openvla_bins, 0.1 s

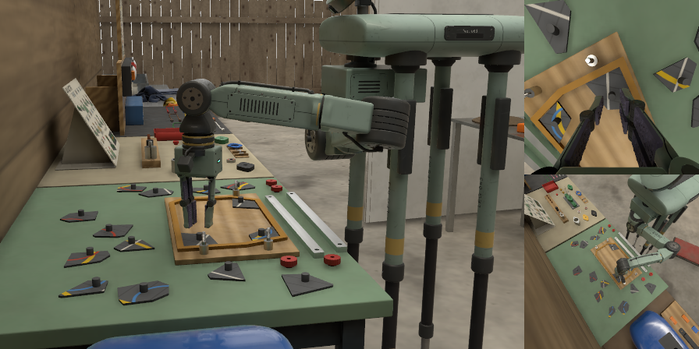R -128 88 1242, -1 97 22, -97 -6 25, 26. Base. Camera 428, 0 -97 -22

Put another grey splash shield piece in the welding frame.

124 128 115 128 116 125 56 128 128 128
